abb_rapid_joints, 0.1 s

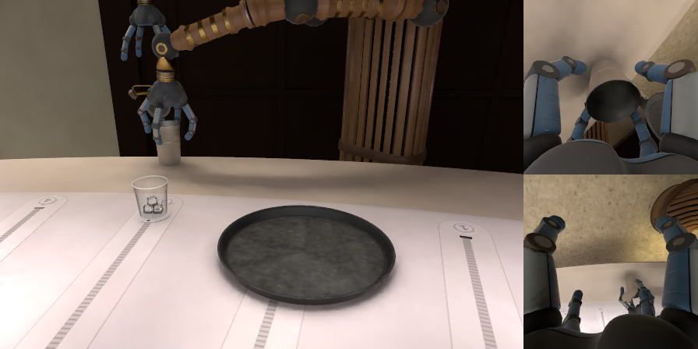R joints -13 100 85 89 80 95 13, 660 -575 1320, 0 0 -100, 0 100 0, 195, tips 0 -110 179, 109 0 179, 0 109 179, -109 0 179. L joints -17 94 -127 39 130 -64 174, 784 -256 1094, -2 -17 -98, 61 -78 12, 120, tips 0 70 179, 70 0 179, 0 -69 178, -70 0 179. Torso joints 505. Camera 1405 945 1442, -61 -71 -36, -75 66 -1
T_ROB_R: MoveAbsJ [-13.0,100.1,85.0,89.0,80.2,95.0,13.2], vmax, fine, tool0;
T_ROB_R: g_MoveTo 195.4;
T_ROB_R: Set_thumb [0.0,-109.6,178.9];
T_ROB_R: Set_index [109.4,-0.1,179.0];
T_ROB_R: Set_middle [0.0,109.4,179.0];
T_ROB_R: Set_ring [-109.4,-0.1,179.0];
T_ROB_L: MoveAbsJ [-17.3,94.0,-126.7,39.1,130.3,-64.4,174.2], vmax, fine, tool0;
T_ROB_L: g_MoveTo 119.6;
T_ROB_L: Set_thumb [0.0,69.9,178.9];
T_ROB_L: Set_index [69.7,0.0,179.0];
T_ROB_L: Set_middle [0.0,-69.3,178.5];
T_ROB_L: Set_ring [-69.7,0.0,179.0];
Set_torso [504.7];

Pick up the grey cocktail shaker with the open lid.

T_ROB_R: Set_index [109.3,-0.1,179.0];
T_ROB_R: Set_middle [0.0,109.3,179.0];
T_ROB_L: MoveAbsJ [-17.3,94.1,-126.7,39.2,130.3,-64.4,174.2], vmax, fine, tool0;
T_ROB_L: g_MoveTo 118.4;
T_ROB_L: Set_thumb [0.0,68.9,178.9];
T_ROB_L: Set_index [68.7,0.0,179.0];
T_ROB_L: Set_middle [0.0,-68.3,178.5];
T_ROB_L: Set_ring [-68.7,0.0,179.0];
